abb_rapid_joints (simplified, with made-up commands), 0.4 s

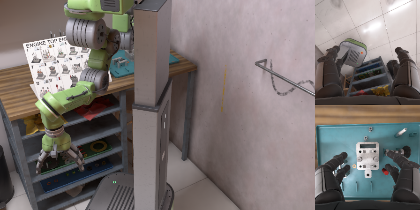R joints 85 -12 75 39 48 -102 81, 191 -703 918, 30 -28 -91, -69 -72 -1, 94, tips 19 -55 146, 18 55 146, -18 55 147, -18 -55 146. L joints 87 -59 89 79 126 140 -119, 95 468 924, 0 0 -100, 93 37 0, 126, tips 18 74 147, 18 -74 147, -18 -74 147, -18 74 147. Torso joints 740. Base. Camera -445 1278 1782, 19 -82 -54, -97 -25 2
T_ROB_R: MoveAbsJ [85.3,-11.8,74.9,39.3,47.9,-101.8,81.0], v10, fine, tool0;
T_ROB_R: g_MoveTo 93.8;
T_ROB_R: Set_thumb [18.5,-55.1,146.2];
T_ROB_R: Set_index [18.4,54.7,146.2];
T_ROB_R: Set_middle [-18.4,54.6,146.8];
T_ROB_R: Set_ring [-18.4,-54.7,146.5];
T_ROB_L: MoveAbsJ [87.0,-58.9,88.9,78.7,126.4,139.8,-118.9], v10, fine, tool0;
T_ROB_L: g_MoveTo 126.1;
T_ROB_L: Set_thumb [18.4,74.0,146.6];
T_ROB_L: Set_index [18.4,-74.1,146.5];
T_ROB_L: Set_middle [-18.4,-74.1,146.5];
T_ROB_L: Set_ring [-18.4,74.1,146.5];
Set_torso [740.0];
Set_base [0.0,0.0,0.0];

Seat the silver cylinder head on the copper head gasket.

T_ROB_R: MoveAbsJ [85.5,-11.8,70.3,39.7,45.3,-95.2,76.9], v100, fine, tool0;
T_ROB_R: g_MoveTo 94.1;
T_ROB_R: Set_thumb [18.5,-55.3,146.1];
T_ROB_R: Set_index [18.4,54.2,146.1];
T_ROB_R: Set_ring [-18.4,-54.9,146.4];
